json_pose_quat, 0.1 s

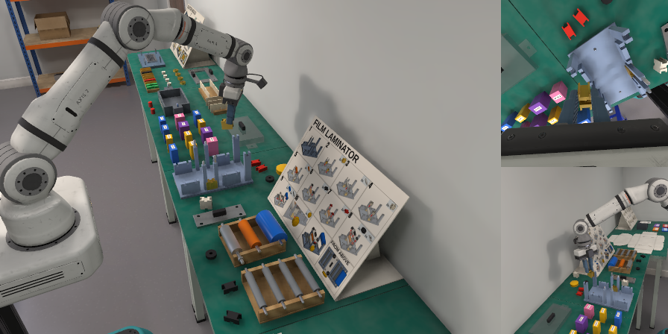R 650 239 192, -14 7 -99, -56 -83 2, 19. Base. Camera 205 -889 789, 35 76 -55, 90 -43 -3
{"arm": {"position": [0.650, 0.239, 0.192], "rotation": [0.015, -0.952, 0.294, 0.078], "gripper": 0.019}, "base": [0.000, 0.000, 0.000]}

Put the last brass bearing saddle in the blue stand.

{"arm": {"position": [0.605, 0.252, 0.192], "rotation": [0.008, -0.981, 0.167, 0.097], "gripper": 0.010}}
